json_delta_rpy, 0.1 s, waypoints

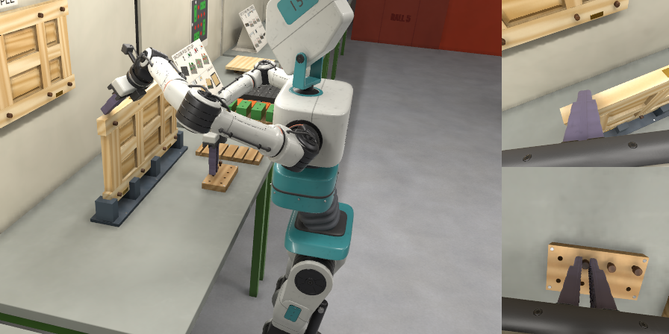R 400 -180 47, 0 0 -100, -2 -100 0, 13. L 644 144 367, 69 -19 -70, -27 -96 0, 0. Base. Camera -90 1496 939, 18 -88 -45, -97 -23 6

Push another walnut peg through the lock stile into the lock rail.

{"right": {"position": {"x": 0.0, "y": 0.0, "z": 2.0}, "rotation": {"roll": 0.0, "pitch": 0.1, "yaw": 0.0}, "grip": 0.00}, "left": {"position": {"x": 0.8, "y": 0.3, "z": -6.0}, "rotation": {"roll": 0.1, "pitch": 0.1, "yaw": 0.8}}, "base": {"forward": 0.5, "left": 0.0, "turn_left": 0.0}}
